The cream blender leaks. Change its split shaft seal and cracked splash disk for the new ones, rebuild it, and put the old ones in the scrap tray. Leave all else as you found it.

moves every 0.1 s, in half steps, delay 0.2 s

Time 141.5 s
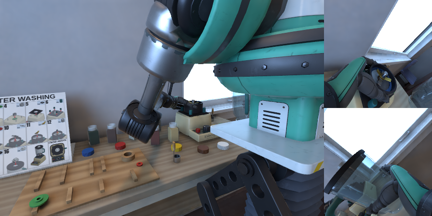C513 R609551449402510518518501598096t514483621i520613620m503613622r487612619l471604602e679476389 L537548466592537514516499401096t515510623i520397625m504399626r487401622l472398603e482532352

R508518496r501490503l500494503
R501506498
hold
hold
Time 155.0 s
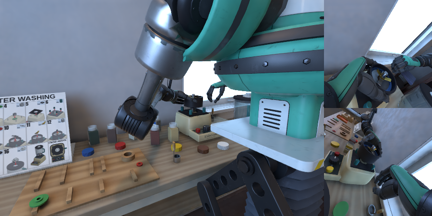C513 R573546486474596502404474506010t515535624i521559625m504560625r488560622l473562609e633452429 L536538465592537514516499401096t514509624i521397625m504398626r487400622l472396602e478529351

L446490441501486498500
L441492435501484498500
L438494431501484498500
L440494432501484498500
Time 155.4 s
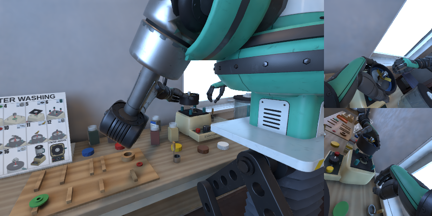C513 R573546486474596502404474506010t515535624i521559625m504560625r488560622l473562609e633453429 L526535455590537523525499403096t514509624i521397625m504398626r487400622l472396602e471531338

L440496432501484498500t502455501
L442496433501484498500
L441496435501484498500
L439496434501484498500
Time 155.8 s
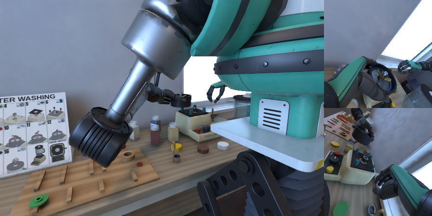C513 R573546486474596502404474506010t515535624i521559625m504560625r488560622l473562609e633453429 L514534442587536534537500407096t515509624i521397625m504398626r487401622l472396602e465530320

L439500434501486498500
L439504434501486498500
L436506434501484498500
L435508436501482498500
